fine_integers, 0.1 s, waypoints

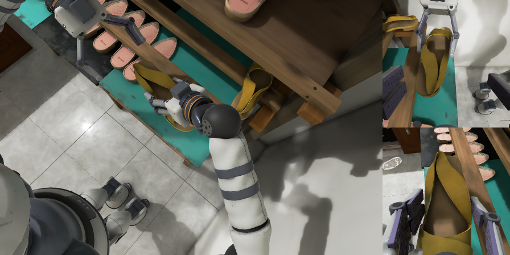R 452 16 221, 12 73 -68, 99 -15 1, 71. L 426 122 278, 0 -79 -61, -100 0 0, 120. Camera 296 -158 726, 24 11 -96, 64 -76 7
45186,1555,22063,-18800,-16171,-8342,7096,42551,12213,27779,16702,-16781,8235,12000

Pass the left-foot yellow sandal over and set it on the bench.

42753,1336,22263,-17453,-17249,-7713,6142,42606,11206,25379,16720,-16653,8239,12000
